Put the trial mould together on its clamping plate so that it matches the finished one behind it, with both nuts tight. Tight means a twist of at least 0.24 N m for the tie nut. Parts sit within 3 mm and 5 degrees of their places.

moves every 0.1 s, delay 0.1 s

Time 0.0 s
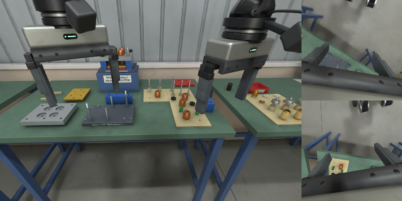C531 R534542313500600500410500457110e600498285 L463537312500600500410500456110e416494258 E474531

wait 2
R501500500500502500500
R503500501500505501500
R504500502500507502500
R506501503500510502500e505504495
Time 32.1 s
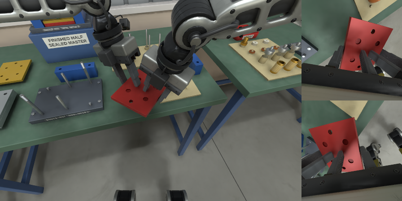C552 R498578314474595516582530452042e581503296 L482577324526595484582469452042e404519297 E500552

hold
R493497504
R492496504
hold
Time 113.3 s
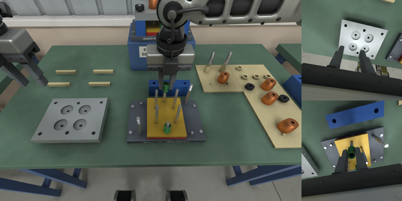C552 R508580324500600500600500502019e576516302 L421565313500600500600500500039e373510258 E500552

R500505500
R500506500
R500509500
R500514500
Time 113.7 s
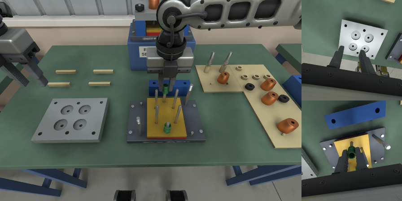C552 R508583324500600500600500502019e576517303 L421565313500600500600500500039e373510258 E500552

R500520500
R500521500
R500518500
R500512500
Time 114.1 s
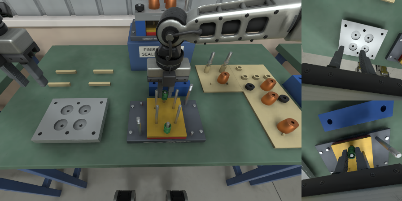C552 R508592324500600500600500502019e575522303 L421565313500600500600500500039e373510258 E500552

R500508500
R500504500
R500502500
hold
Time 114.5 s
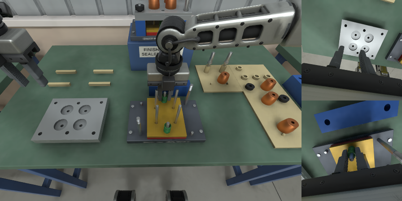C552 R508594324500600500600500502019e575523303 L421565313500600500600500500039e373510258 E500552

hold
R500500500500500500513
hold
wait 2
R500494500
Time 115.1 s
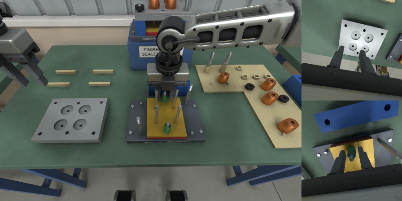C552 R508594324500600500600500502032e575523303 L421565313500600500600500500039e373510258 E500552

R500483500
R500469500
R500456500
R510456501500500500524
